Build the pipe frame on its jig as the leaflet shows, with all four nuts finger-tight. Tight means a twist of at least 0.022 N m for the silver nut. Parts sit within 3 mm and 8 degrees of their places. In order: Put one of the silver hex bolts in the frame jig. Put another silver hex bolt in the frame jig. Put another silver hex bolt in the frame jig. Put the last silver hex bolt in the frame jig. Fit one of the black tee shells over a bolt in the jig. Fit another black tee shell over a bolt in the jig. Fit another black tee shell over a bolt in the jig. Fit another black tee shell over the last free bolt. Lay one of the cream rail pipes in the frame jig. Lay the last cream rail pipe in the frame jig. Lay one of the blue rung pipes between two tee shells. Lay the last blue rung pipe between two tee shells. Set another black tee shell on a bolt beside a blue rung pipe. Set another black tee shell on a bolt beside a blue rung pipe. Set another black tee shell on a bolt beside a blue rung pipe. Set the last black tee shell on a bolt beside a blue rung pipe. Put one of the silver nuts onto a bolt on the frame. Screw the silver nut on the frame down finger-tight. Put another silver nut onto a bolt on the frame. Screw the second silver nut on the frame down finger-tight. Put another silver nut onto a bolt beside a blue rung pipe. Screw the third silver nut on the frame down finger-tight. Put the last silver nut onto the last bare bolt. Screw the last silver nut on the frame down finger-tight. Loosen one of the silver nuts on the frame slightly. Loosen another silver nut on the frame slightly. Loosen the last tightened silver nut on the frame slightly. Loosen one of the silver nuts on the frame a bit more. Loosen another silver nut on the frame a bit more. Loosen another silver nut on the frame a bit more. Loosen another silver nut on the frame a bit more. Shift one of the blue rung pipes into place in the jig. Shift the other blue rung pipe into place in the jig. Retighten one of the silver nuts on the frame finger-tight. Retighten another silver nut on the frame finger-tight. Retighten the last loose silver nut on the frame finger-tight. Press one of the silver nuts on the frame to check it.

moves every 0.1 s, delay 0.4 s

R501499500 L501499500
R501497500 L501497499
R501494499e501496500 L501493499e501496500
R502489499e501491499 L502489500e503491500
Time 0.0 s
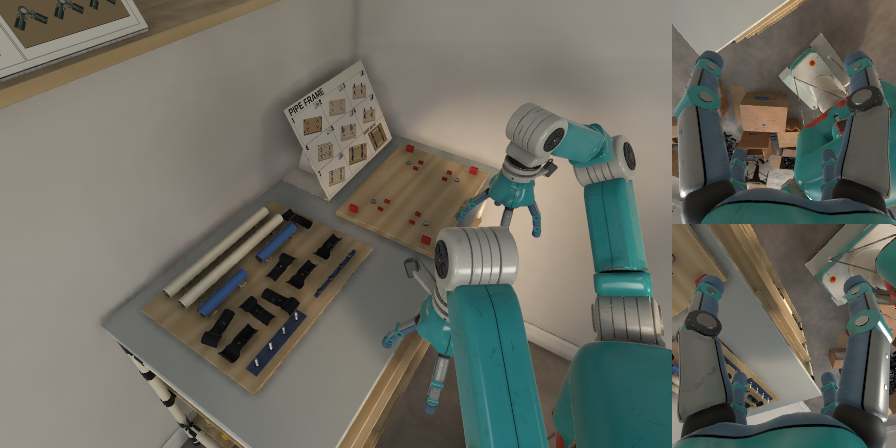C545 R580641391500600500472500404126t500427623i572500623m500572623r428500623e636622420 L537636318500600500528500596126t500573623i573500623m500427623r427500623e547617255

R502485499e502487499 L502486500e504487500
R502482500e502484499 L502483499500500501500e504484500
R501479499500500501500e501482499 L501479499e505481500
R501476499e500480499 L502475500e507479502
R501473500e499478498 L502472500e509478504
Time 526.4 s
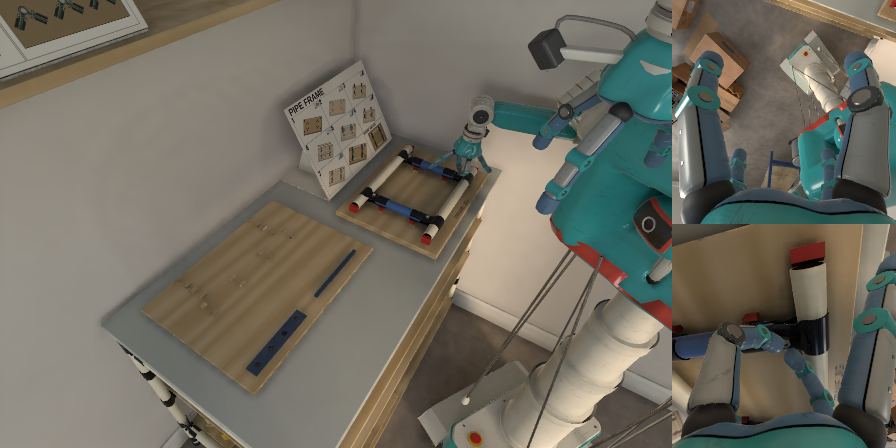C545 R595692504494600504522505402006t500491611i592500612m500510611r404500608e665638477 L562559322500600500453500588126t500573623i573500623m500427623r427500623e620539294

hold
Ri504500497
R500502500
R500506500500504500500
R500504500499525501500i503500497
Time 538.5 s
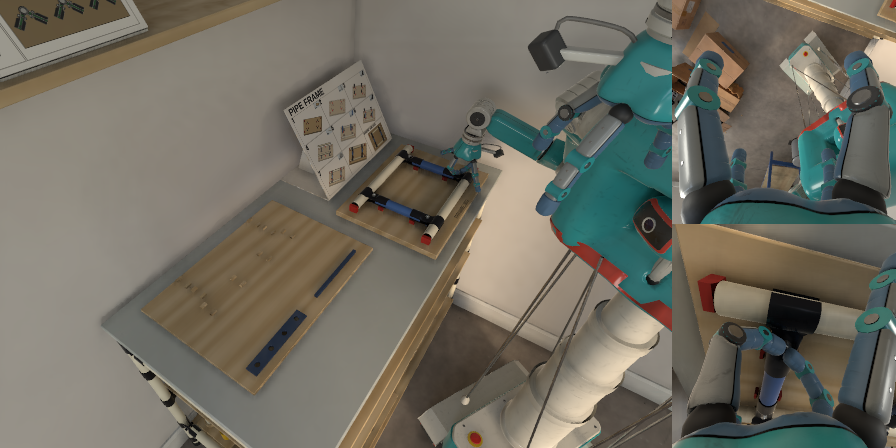C545 R594694504494600504403495477003t500492610i594500611m500509610r404500608e657655463 L562559322500600500453500588126t500573623i573500623m500427623r427500623e620539294

R501497500504444498500t500501499e515476518
R500498500503442498500e512479515
R500499500503442498500t500501499m500499499
R500499500503442498500e510475518
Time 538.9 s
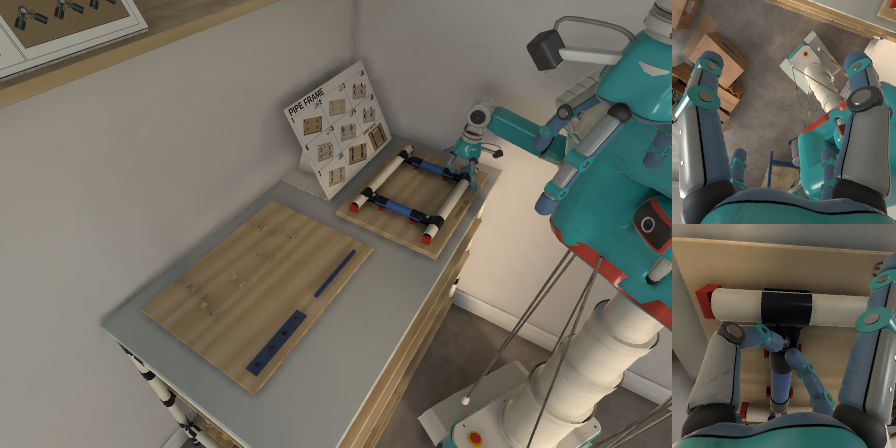C545 R594693504494600504412497453008t500490613i594500611m500511613r404500608e660650468 L562559322500600500453500588126t500573623i573500623m500427623r427500623e620539294

R501499500503442498500e506484511
R500499500503446498500e502493505
R500499500502466499500e501498501
R500498500501488500500
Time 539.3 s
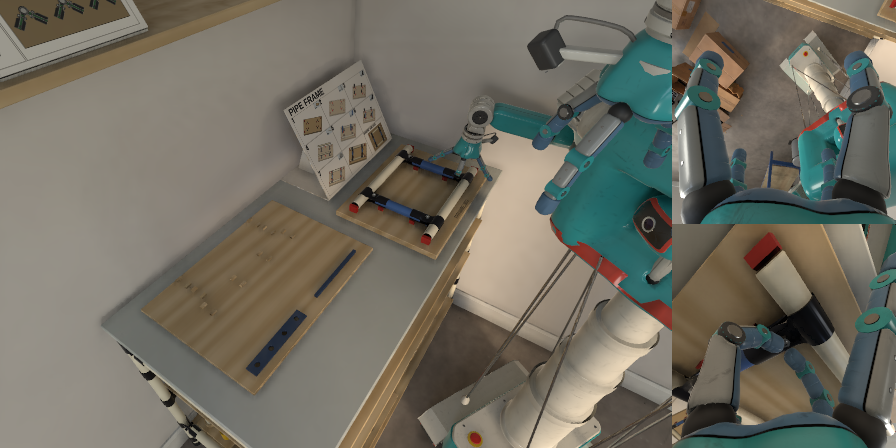C545 R594693504494600504480503402006t500491611i594500611m500510611r404500608e665640475 L562559322500600500453500588126t500573623i573500623m500427623r427500623e620539294

hold
hold
R500503501
R500507500500504500500
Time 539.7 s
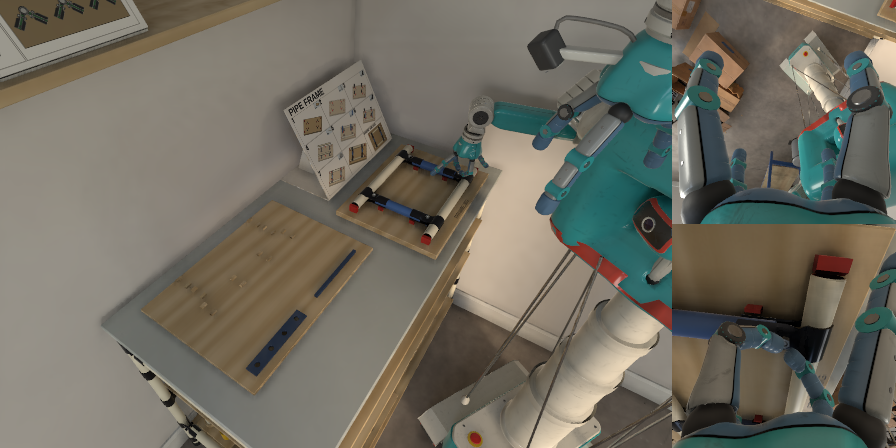C545 R594693504494600504532505405005t500491611i594500611m500509611r404500608e665638477 L562559322500600500453500588126t500573623i573500623m500427623r427500623e620539294

R500505500498525501500
R500501500497547502500e492524482
R500501500497557502500m500502502
R500501500496559502500m500502503e486529478
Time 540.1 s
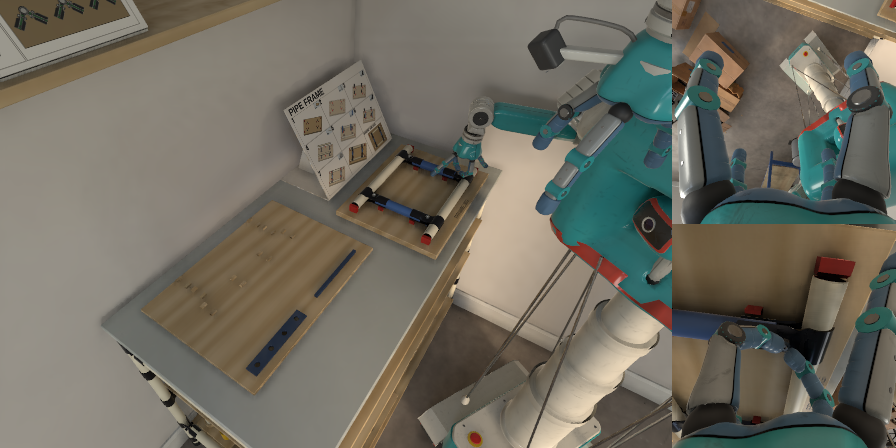C545 R594694504494600504530506405004t500491611i594500611m500508610r404500608e665639476 L562559322500600500453500588126t500573623i573500623m500427623r427500623e620539294

R501501500496559502500m500503503
R501501500496559502500
R500501500496559502500m500503504e487516486
R500500500497555501500m500504504e495506495
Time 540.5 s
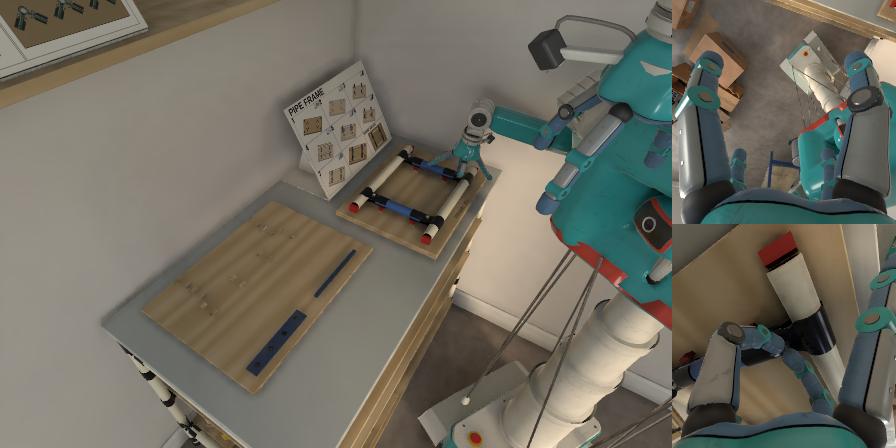C545 R594694504494600504454500411004t500491611i594500611m500508609r404500608e661649468 L562559322500600500453500588126t500573623i573500623m500427623r427500623e620539294

R501496500498535501500e501498502
R501493501500508500500i503500497m500504504e507490509
R500493500501477499500m500503503e514480518
R500496500502454498500m500500499e516474521
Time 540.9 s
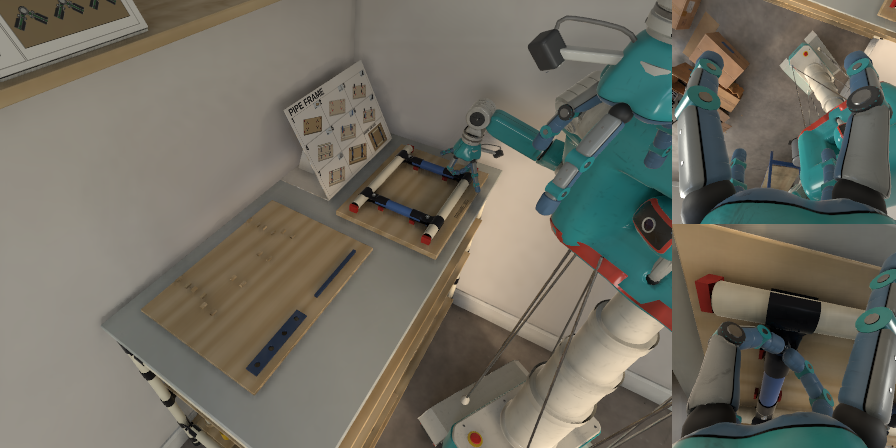C545 R594695504494600504405495469004t500491611i594500611m500508610r404500608e656656463 L562559322500600500453500588126t500573623i573500623m500427623r427500623e620539294

R501498500503444498500m500498498e513478517
R500498500503442498500
R500498500504442498500e510475518
R501498500504442498500e507482511
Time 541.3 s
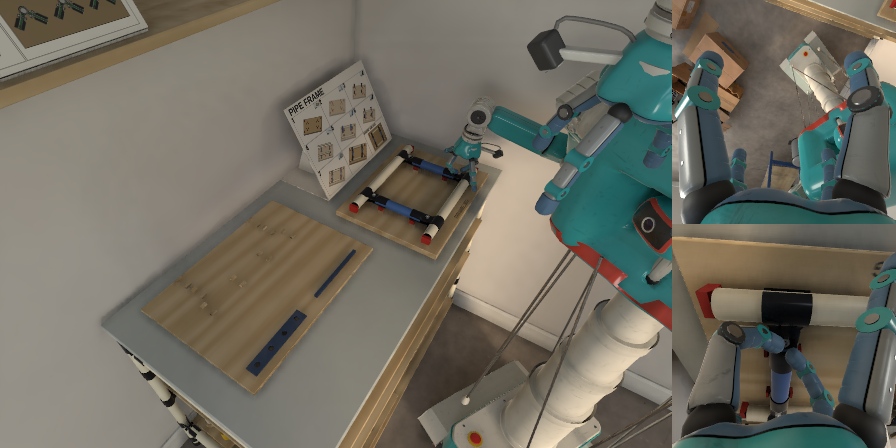C545 R594693504494600504412497454007t500491611i594500611m500511613r404500608e661648469 L562559322500600500453500588126t500573623i573500623m500427623r427500623e620539294

R501498500503442498500e504489507
R500500500503446498500e501496503
R500504500502467499500
R500506500500493500500
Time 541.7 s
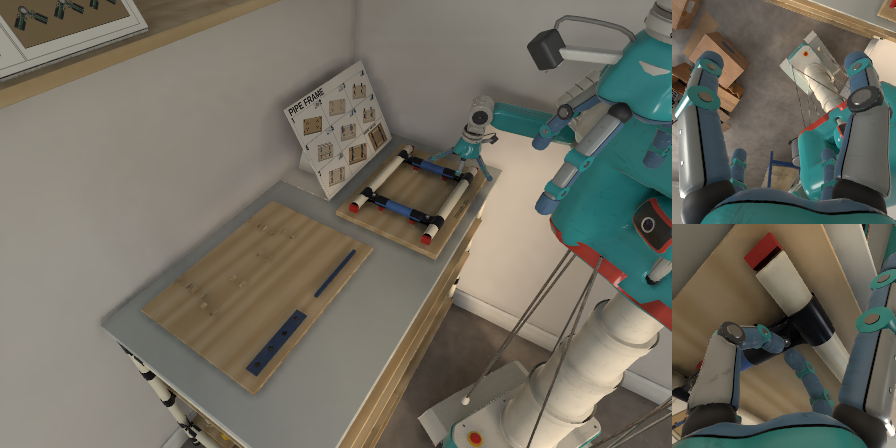C545 R595693504495600504470502405006t500491611i594500611m500510612r404500608e665641475 L562559322500600500453500588126t500573623i573500623m500427623r427500623e620539295

R500504501498523501500e495515490
R500502500497547502500e491526481
R500501500497557502500
R500501500496559502500
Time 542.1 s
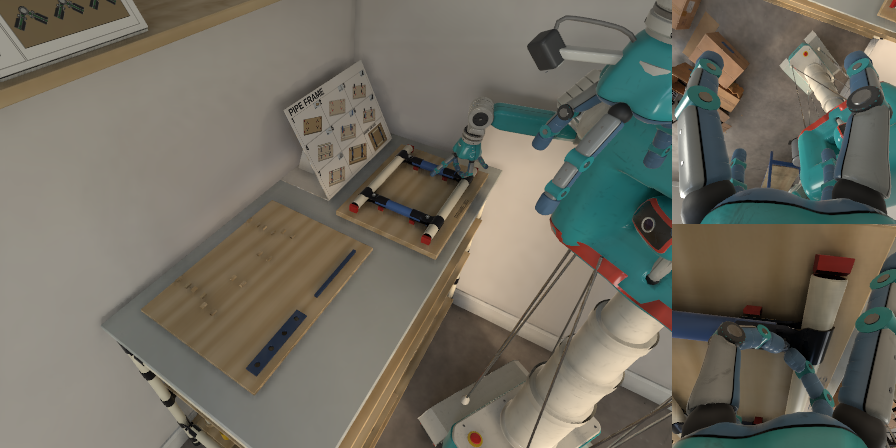C545 R594694504494600504529505405005t500491610i594500611m500510612r404500608e665638476 L562559322500600500453500588126t500573623i573500623m500427623r427500623e620539294

R501501500496560502500t500498502
R501501500496560502500t500498503m500499499
R500501500497559502500e486519484
R500500499497555502500t500497503e493509492
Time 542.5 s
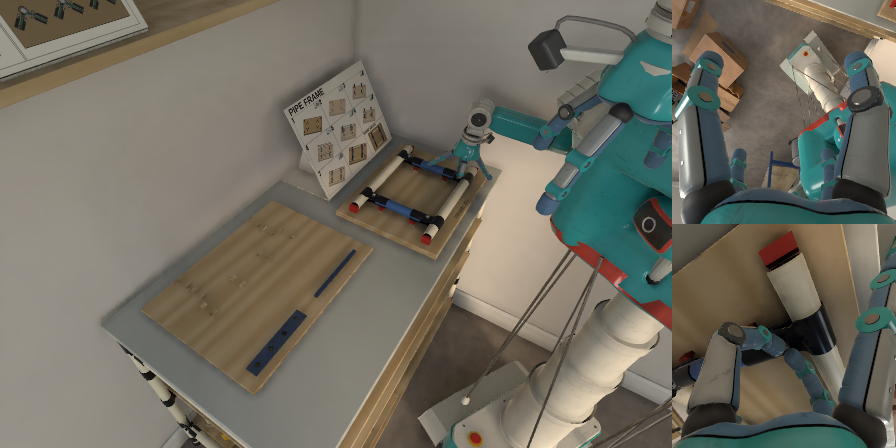C545 R594695504494600504454500411004t500492609i594500611m500510611r404500608e661649469 L562559322500600500453500588126t500573623i573500623m500427623r427500623e620539294

R500497499497535501500t500497504e500500501
R500494500499509500500
R501494500501479499500t500497503
R501495500503454498500t500499500
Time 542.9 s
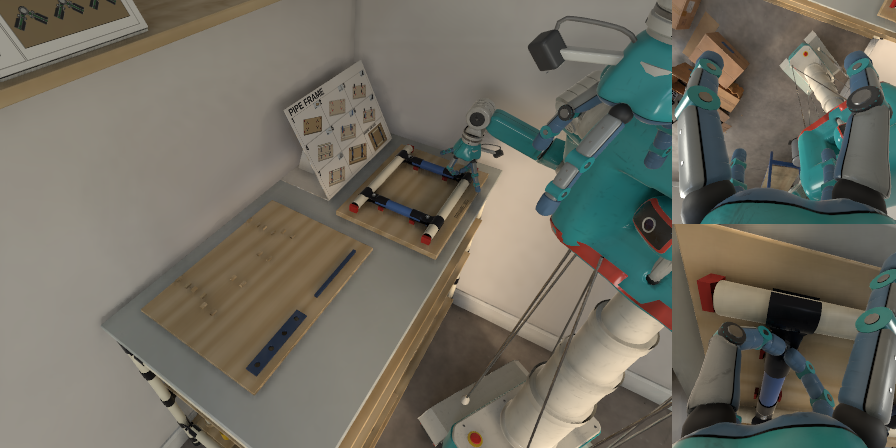C545 R594694504494600504403495477004t500492610i594500611m500509611r404500608e657656463 L562559322500600500453500588126t500573623i573500623m500427623r427500623e620539294

R500497500503444498500t500501498e515475520
R500498500503442498500t500502498m500500501e512477517
R500498500503442498500
R500498500503442498500e509475517
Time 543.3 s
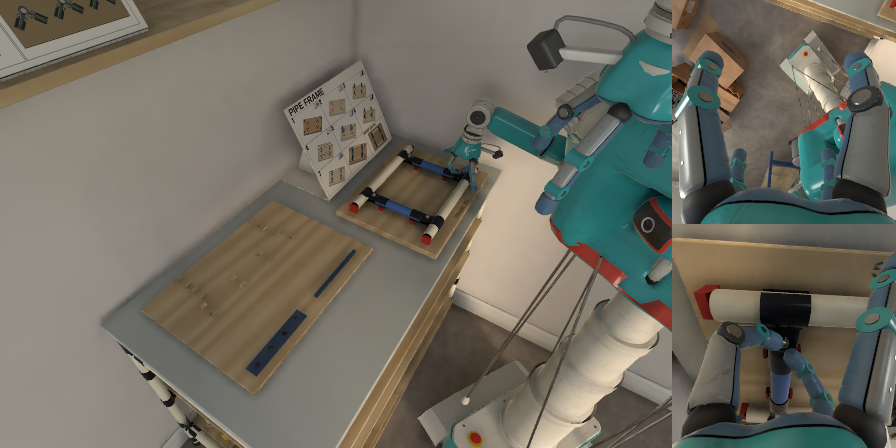C545 R594693504494600504412497453007t500489613i594500611m500509611r404500608e660650468 L562559322500600500453500588126t500573623i573500623m500427623r427500623e620539295

R501499500503442498500e505486509
R501500500503446498500e501499500
R500503500502467499500e499505496
R500506500500493500500
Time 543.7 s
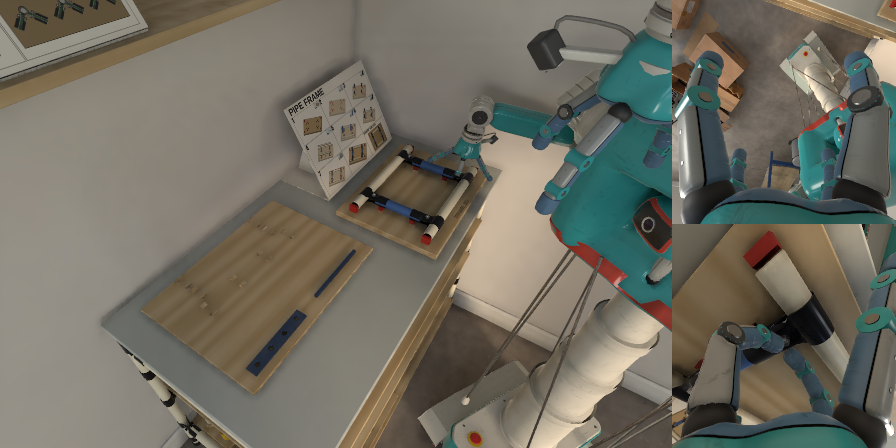C545 R594693504495600504480503402005t500490611i594500611m500509612r404500608e665639476 L562559322500600500453500588126t500573623i573500623m500427623r427500623e620539294

R501505500499523501500
R500502500498547502500e492524482
R500501500496557502500m500502501
R500501500496559502500
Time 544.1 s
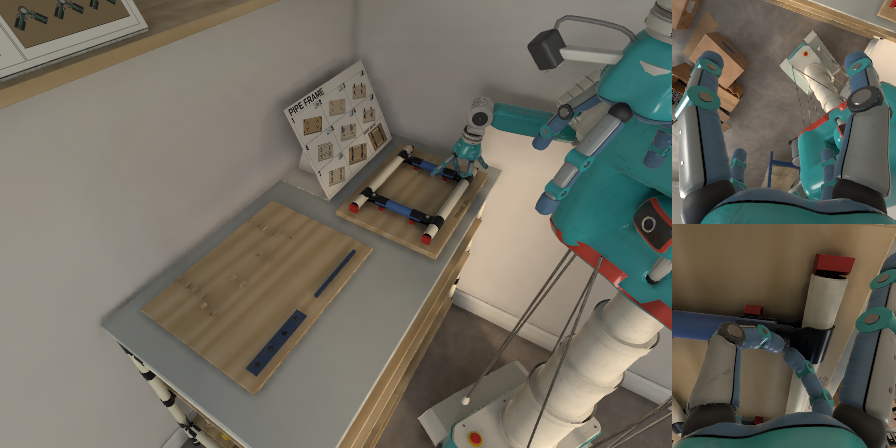C545 R594694504494600504529505405004t500491611i594500611m500508611r404500608e665640475 L562559322500600500453500588126t500573623i573500623m500427623r427500623e620539294

R501501500496559502500m500503502
R501501500496559502500t500498502
R500501500497560502500e488516486
R500501500497556502500e496506495
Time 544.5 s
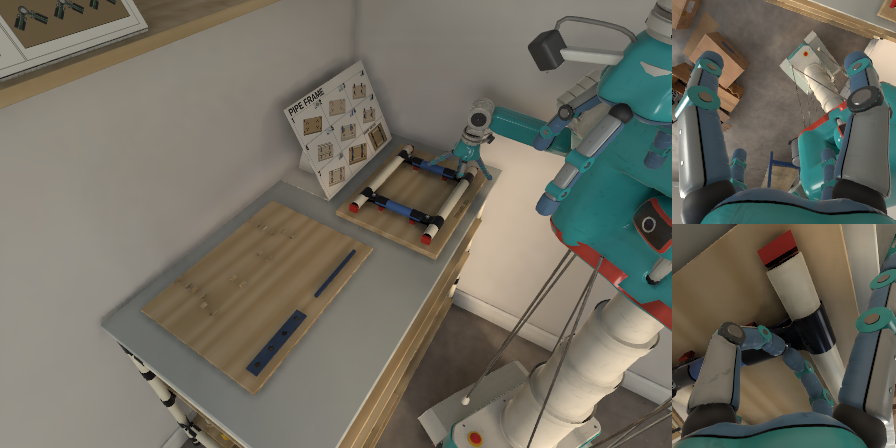C545 R594694504494600504454501411003t500492610i594500611m500508610r404500608e661649468 L562559322500600500453500588126t500573623i573500623m500427623r427500623e620539294

R500497500498535501500t500497503e503497503
R501493500499509500500m500503502e508489510
R500493500501478499500m500501501e514479517
R500495500503454499500t500501500m500499500e516474521
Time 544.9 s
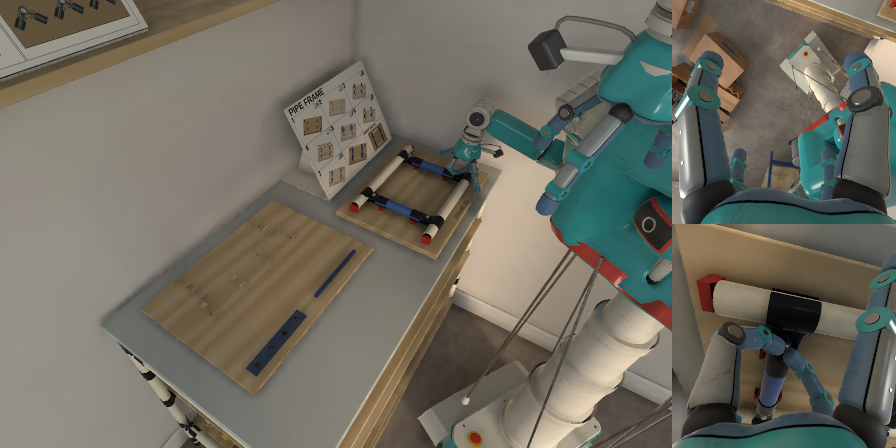C545 R594694504494600504403495477003t500492610i594500611m500509610r404500608e657656463 L562559322500600500453500588126t500573623i573500623m500427623r427500623e620539294

R501497500503444498500t500501499e513478517
R501498500503442498500m500499499
R500499501503442498500e509475517
R500499500503442498500e505482512
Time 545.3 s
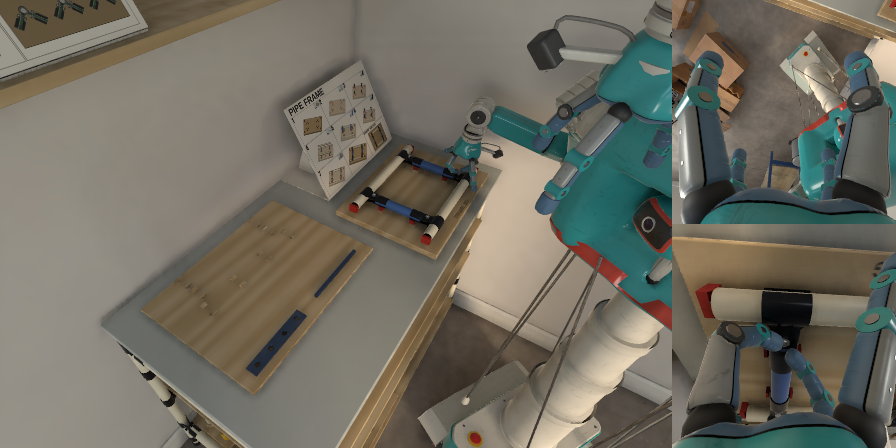C545 R594693504494600504407496463008t500489613i594500611m500511612r404500608e660651467 L562559322500600500453500588126t500573623i573500623m500427623r427500623e620539294

R500499500503442498500e502493505
R501499500503446498500e502496503
R500499500502466499500
hold
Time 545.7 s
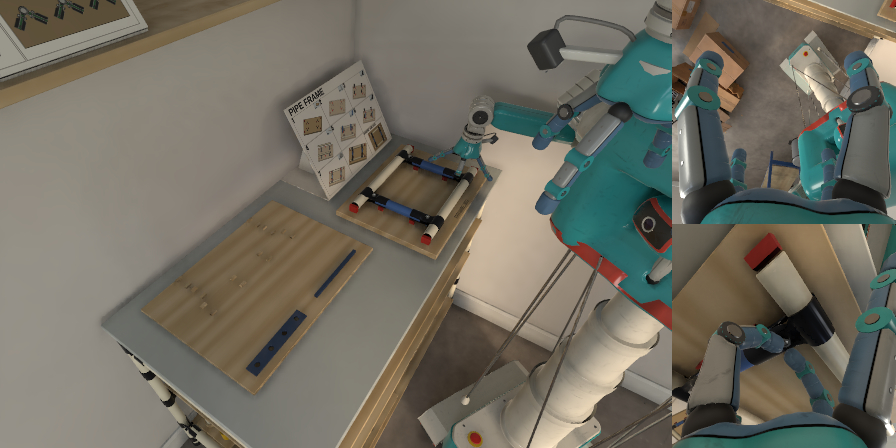C545 R594693504494600504480502402006t500490612i594500611m500509611r404500608e665638476 L562559322500600500453500588126t500573623i573500623m500427623r427500623e620539294

hold
hold
R501502501
R501505501500504500500
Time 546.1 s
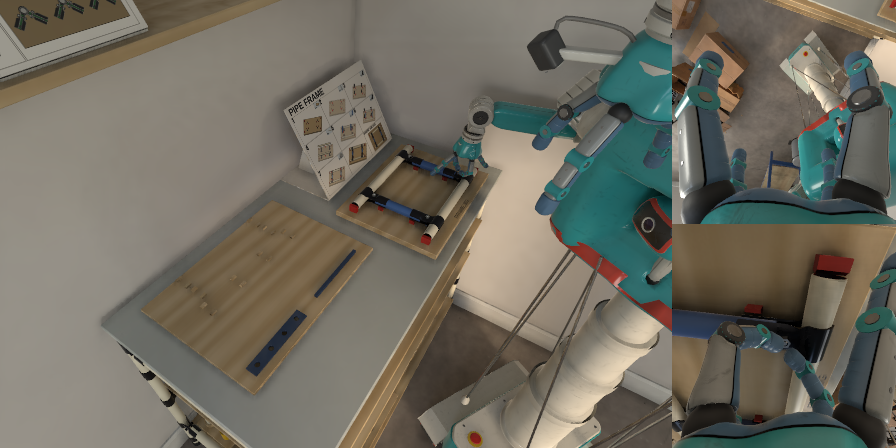C545 R594693504494600503532505405006t500490612i594500611m500509611r404500608e665637478 L562559322500600500453500588126t500573623i573500623m500427623r427500623e620539294

R500504500499524501500e496516489
R500501500498546502500e492525482
R499500500497557502500m500501502
R499500500496559502500e486527479
R500500500496559502500m500502503
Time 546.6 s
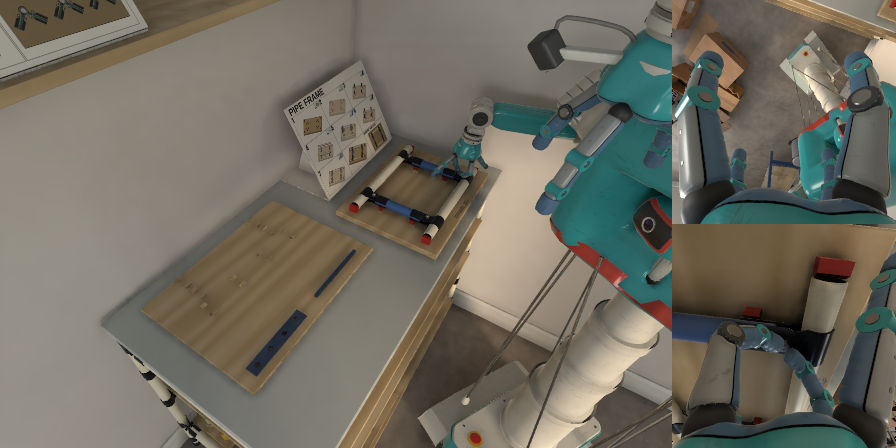C545 R595694504494600504525505403005t500491611i594500611m500509610r404500608e665640475 L562559322500600500453500588126t500573623i573500623m500427623r427500623e620539294

R500500500497559502500
R500500500497559502500e487518485
R500499500497555502500m500503504e495508494
R500496500498535501500m500504504
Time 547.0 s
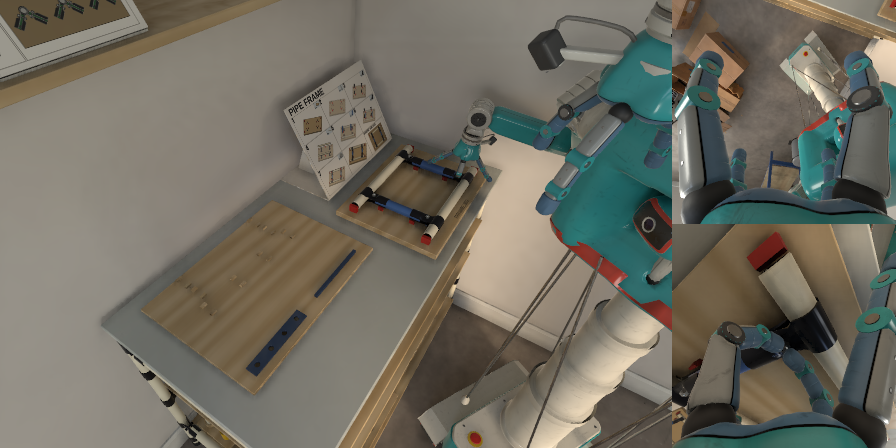C545 R594695504494600503444499417004t500490611i594500610m500508609r404500608e660651467 L562559322500600500453500588126t500573623i573500623m500427623r427500623e620539294

R500492500499508500500e502496505
R500493500501478499500e510486512
R500496500503454499500m500500499e516478518
R500497500503444498500m500499498e515477518
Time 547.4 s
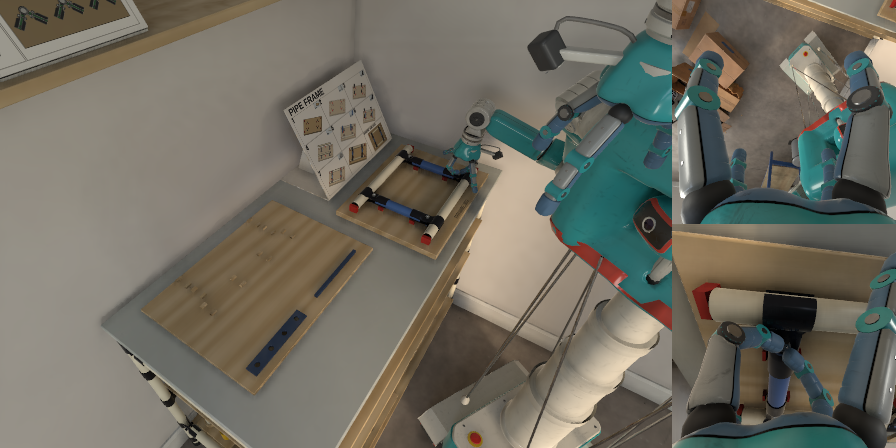C545 R594694504494600504401495484004t500490611i594500610m500508611r404500608e656656463 L562559322500600500453500588126t500573623i573500623m500427623r427500623e620539294

R500498500503442498500m500498498e511479516
R500499500503442498500m500499499
R501499500503442498500i503500497e510475518
R501499500503442498500e506484511
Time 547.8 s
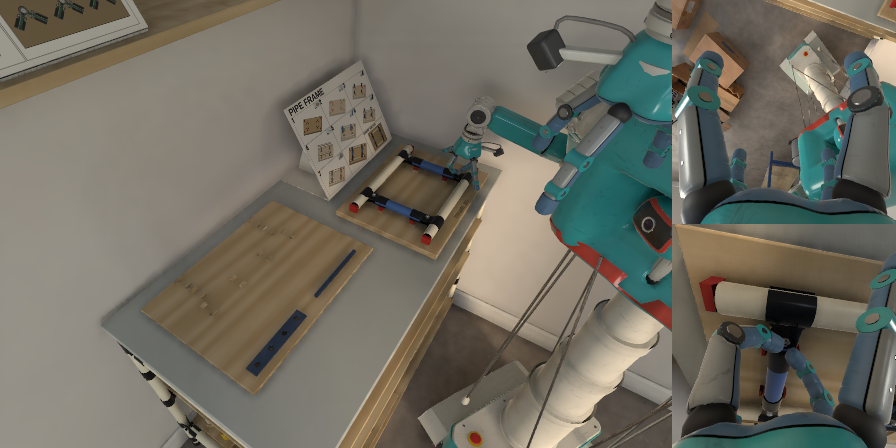C545 R594693504494600504417497444007t500490611i594500610m500511613r404500608e661648470 L562559322500600500453500588126t500573623i573500623m500427623r427500623e620539294

R500500500503446498500e502494503
R500503500502467499500
R500506500501492500500e499505496
R501504500499523501500e496516489
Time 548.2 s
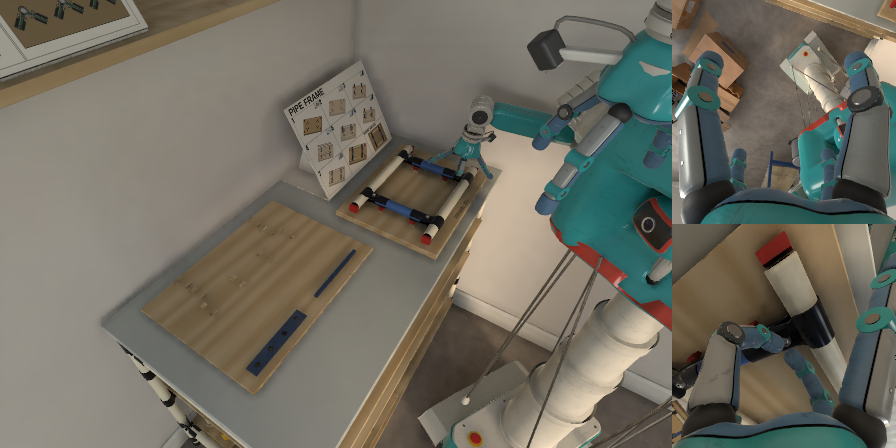C545 R594693504494600504491503400006t500490611i594500610m500510611r404500608e665639476 L562559322500600500453500588126t500573623i573500623m500427623r427500623e620539295

R501501500497547502500e492524482
R500500500496557502500
R500500500497559502500m500502502e486528479
R500500500497560502500m500502503
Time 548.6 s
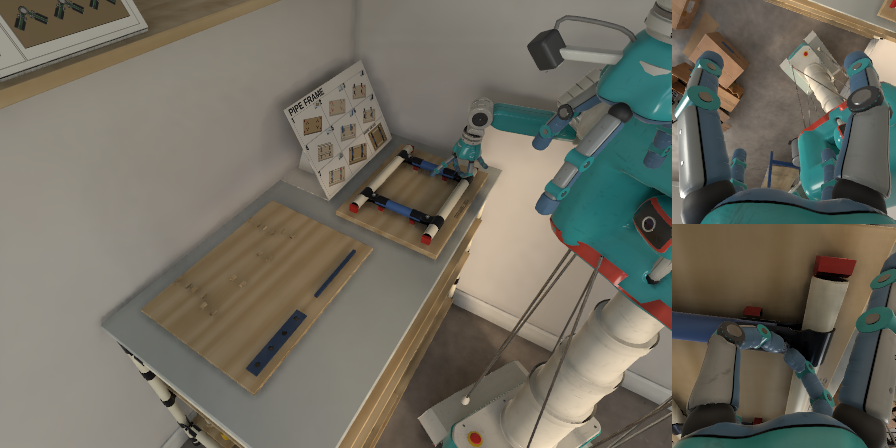C545 R594694504494600504525505403004t500491611i594500610m500509610r404500608e665641474 L562559322500600500453500588126t500573623i573500623m500427623r427500623e620539294

R500500500496560502500m500503503
R500500500496559502500m500503503e488514487
R500500500497556502500e495505494
R501500500498535501500m500504504
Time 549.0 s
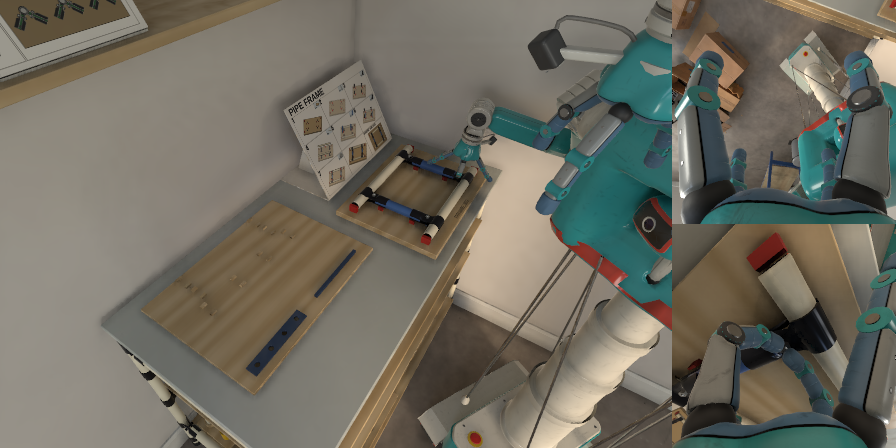C545 R595695504494600504445500417004t500490611i594500610m500508609r404500608e659652466 L562559322500600500453500588126t500573623i573500623m500427623r427500623e620539294

R501500500499513500500t500501500
Rm500504504
Rm500505504
R500500500t500496500m500509504
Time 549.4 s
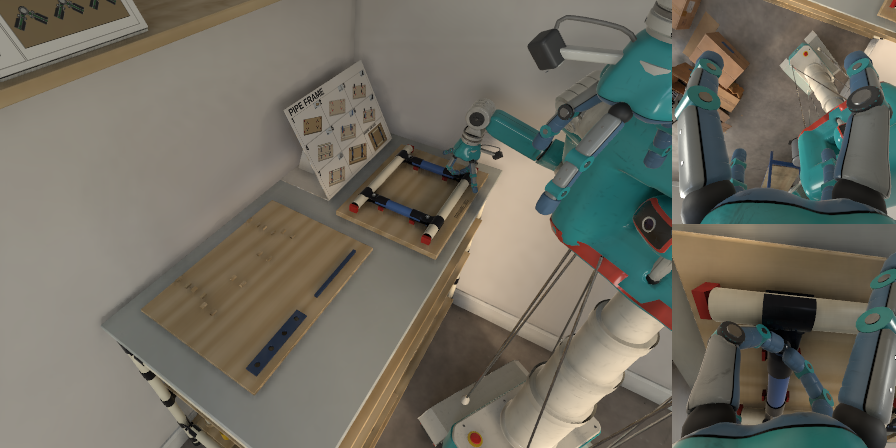C545 R594695504494600504402495483004t500490611i594500610m500508610r404500608e656656462 L562559322500600500453500588126t500573623i573500623m500427623r427500623e620539294

R500499500t500494499m500511504
R500497500500496500500m500512504
R499496501502476500500t500498500m500512504
R499496501503454498500
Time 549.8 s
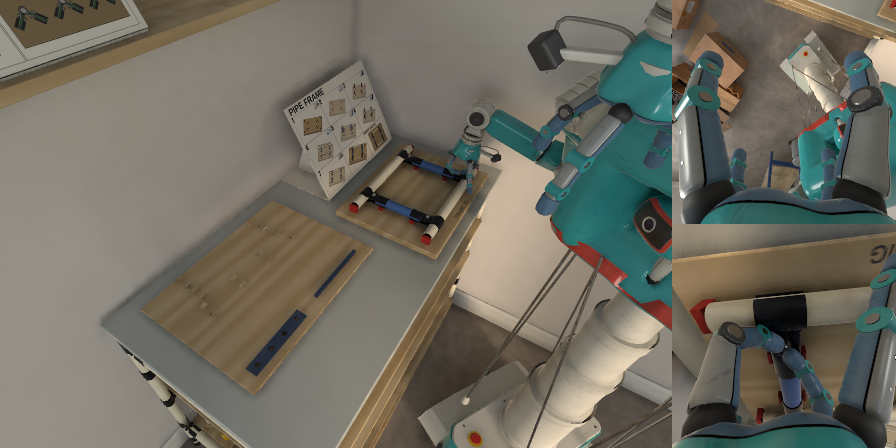C545 R595695504494600504401495488004t500491612i594500610m500508610r404500608e656656462 L562559322500600500453500588126t500573623i573500623m500427623r427500623e620539294

R500497500503444497500m500502500
R501497501503443498500m500496498e515475520
R501498500503442498500m500494498
R500499499503442498500m500495498
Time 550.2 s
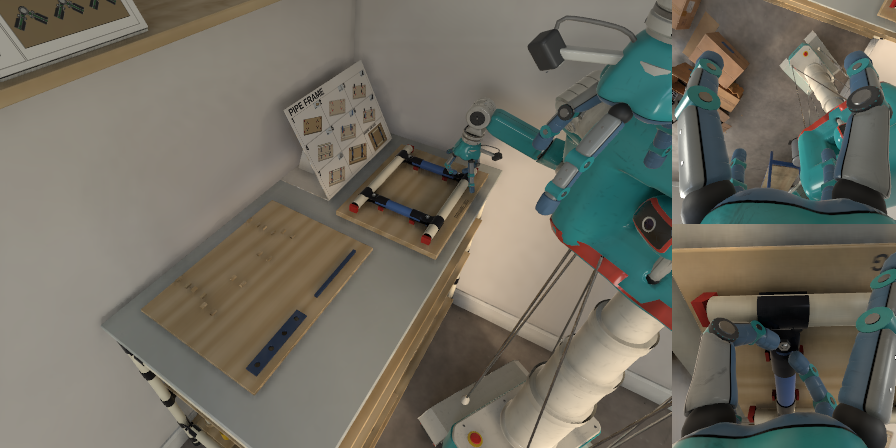C545 R594694504494600504407496463020t500485611i594500610m500519614r404500608e660651467 L562559322500600500453500588126t500573623i573500623m500427623r427500623e620539294

R500500500503442498500e506483511
R501501500503446498500e503491505
R500500500502467499500
R500498500501489500500
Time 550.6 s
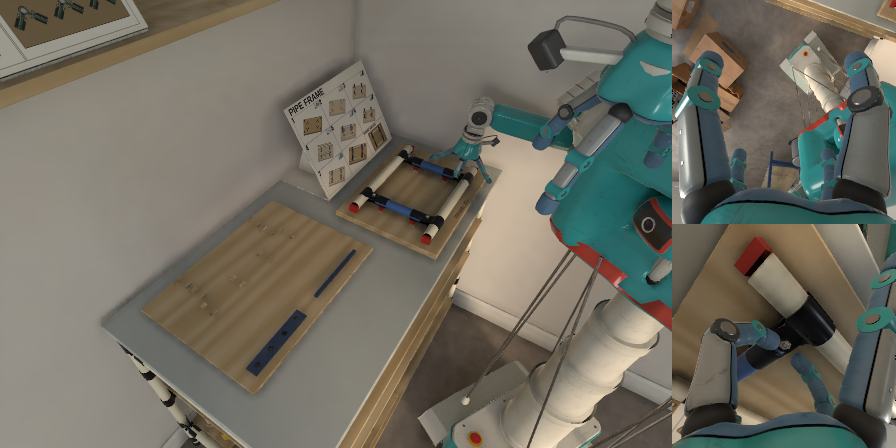C545 R594693504495600504470502405018t500486611i594500610m500517612r404500608e665639476 L562559322500600500453500588126t500573623i573500623m500427623r427500623e620539295

hold
hold
R500500500t500504500i502500498m500495500e499505497
R500502500t500505500e497509494
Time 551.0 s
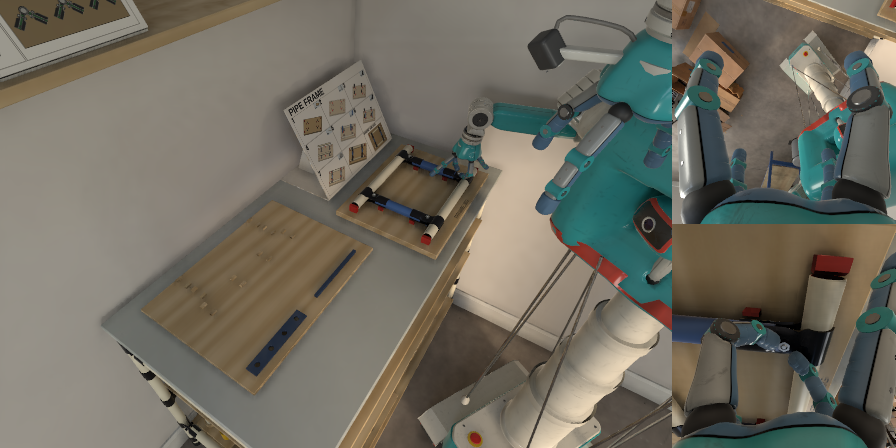C545 R594694504494600504531506405016t500486611i594500610m500515611r404500608e666636478 L562559322500600500453500588126t500573623i573500623m500427623r427500623e620539294

R500501500499502500500m500495500e497510493
R500500499499507500500t500504501m500494500e496512492
R500500499498526501500t500504501m500495500
R500500500497547502500t500502498i502500498m500495496r501500501e491524482
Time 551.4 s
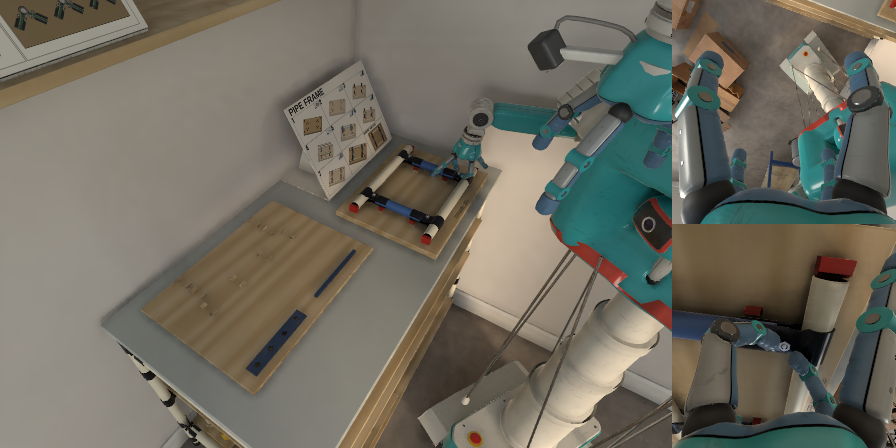C545 R594694504494600504531506405012t500488611i594500610m500513612r404500608e665638477 L562559322500600500453500588126t500573623i573500623m500427623r427500623e620539294

R500501500497556502500t500503496i500500499m500494494r503500503
R500501500497558502500i499500501m500494494r504500504
R500500500496558502500t500507496i498500501m500492495r504500504
R500499500496557502500i498500501m500491496r504500503
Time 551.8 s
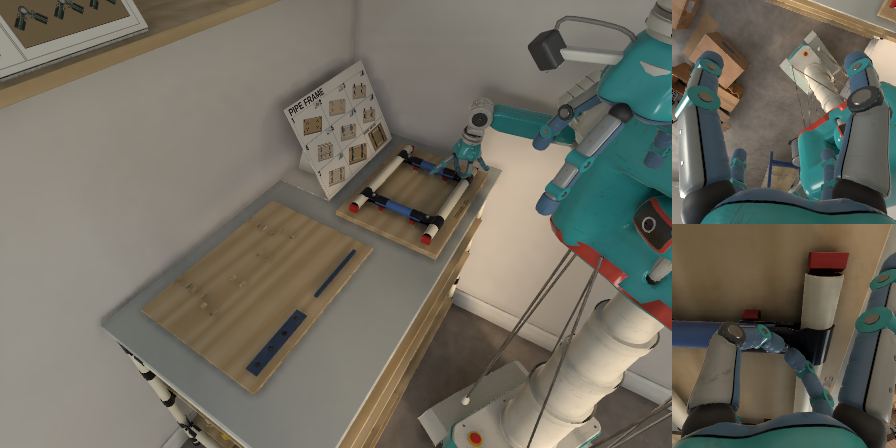C545 R594694504494600504504504400006t500491612i594500611m500510613r404500608e663645471 L562559322500600500453500588126t500573623i573500623m500427623r427500623e620539294

R500499500497556502500i498500501m500490495r504500503e492510492
R500500499497553502500t500507495i494500504m500488493e498503497
R501500500498533501500t500508494m500488491r501500501
R500501501499511500500
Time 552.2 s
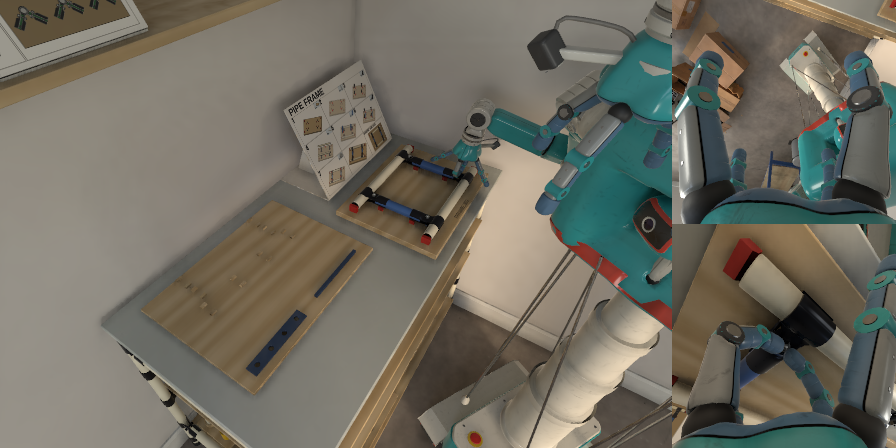C545 R594695504494600504426498433005t500491611i591500613m500509611r407500612e657655463 L562559322500600500453500588126t500573623i573500623m500427623r427500623e620539294

Rt500509493i494500503m500486490r501500500
Ri494500503
Rt500507495i497500502m500489493
R500499501500500500500t500503499i502500499m500496498r500500501
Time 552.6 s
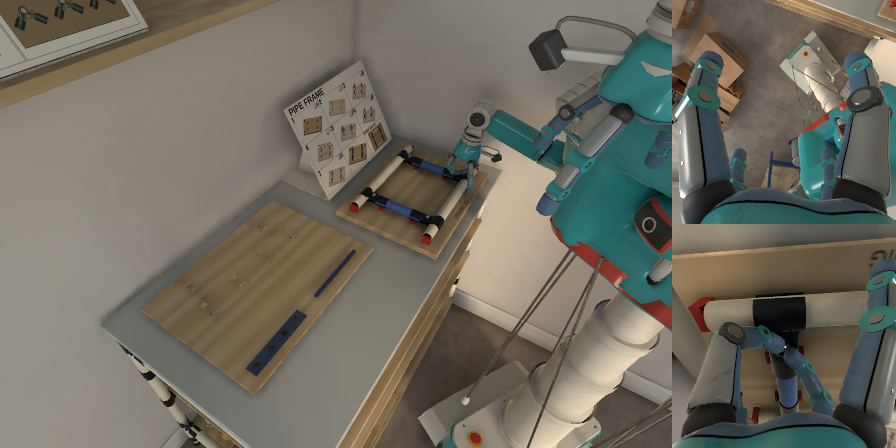C545 R594694504494600504401494488005t500491611i586500616m500509612r413500616e656656462 L562559322500600500453500588126t500573623i573500623m500427623r427500623e620539294

R500498501500496500500t500499500i504500498m500501500r501500501
R500497502502476499500t500497500m500502500
R500496501503453498500t500496500m500504500r500500501
R500496500503443498500t500495500m500506500r499500500
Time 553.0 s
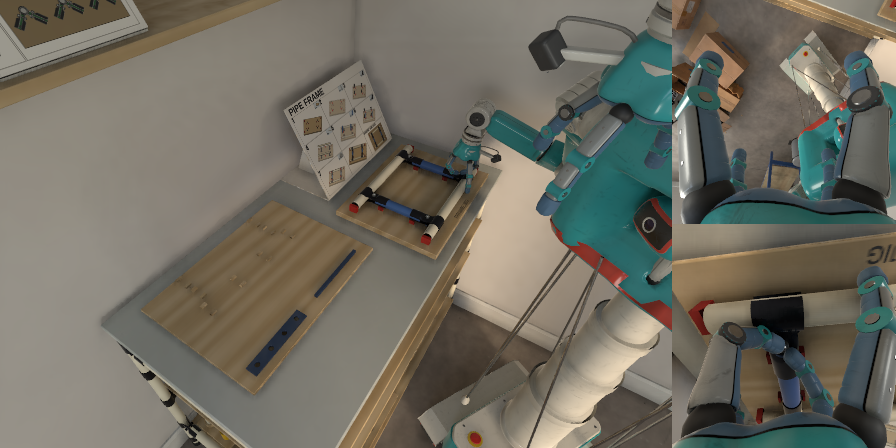C545 R594694504494600504401495489005t500491611i581500619m500509612r415500617e656656462 L562559322500600500453500588126t500573623i573500623m500427623r427500623e620539294

R500497500503442498500i506500496m500504500r494500495e514473521
R500498500503442498500i509500494r495500496
R500499500503442498500i509500493r493500495e509474519
R501500500503442498500i506500495r493500494e506480513
